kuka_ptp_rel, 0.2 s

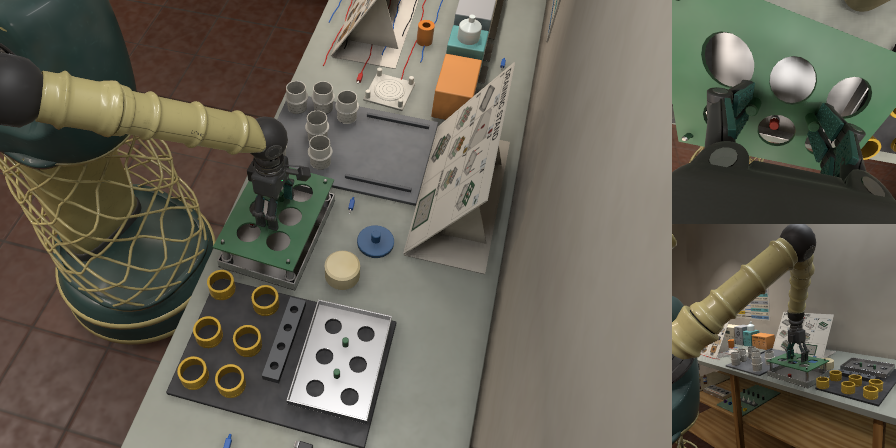R joints 131 14 42 105 -52 -53 45, 700 -1 101, 0 0 -100, 25 -97 0, 81. Torso joints 605. Camera 1346 -692 1354, -33 48 -82, 83 56 -1

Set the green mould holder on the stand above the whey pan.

PTP_REL {A1 0.00, A2 -0.11, A3 -0.11, A4 0.03, A5 -0.12, A6 0.08, A7 0.06}
GRIP(94.8)
